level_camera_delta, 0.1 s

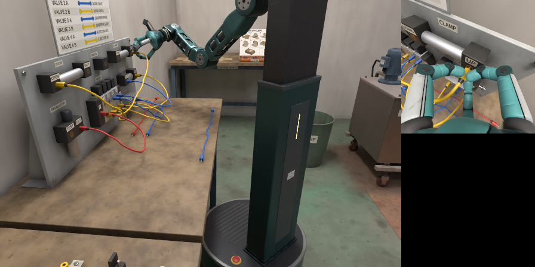R -323 190 1366, -84 45 -29, -14 34 93, 8, tips 0 -16 136, 4 2 130, -13 8 136. Base. Camera 1290, -1 42 91, 100 2 0

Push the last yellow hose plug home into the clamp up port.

R495499503500501500492t500507496i499500500m508491493
